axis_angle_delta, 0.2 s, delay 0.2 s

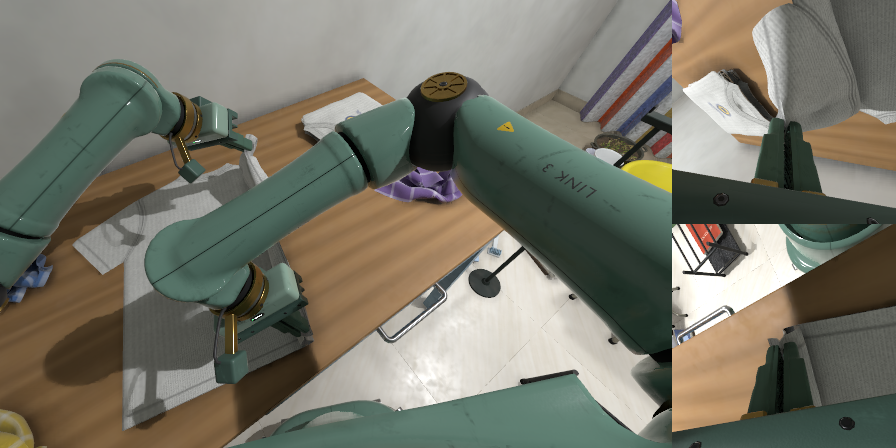R 293 25 843, -14 -40 -90, -21 90 -37, 3. L 633 91 929, 43 -49 -76, 35 87 -36, 3. Base. Head -10 55. Camera 172 -12 1279, 57 -10 -82, -17 -98 0

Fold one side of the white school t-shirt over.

right position: -0.1 0.3 0.0; gripper: 0.0
left position: -0.2 0.8 -0.4; gripper: 0.0
base: 0.0 0.0 0.0
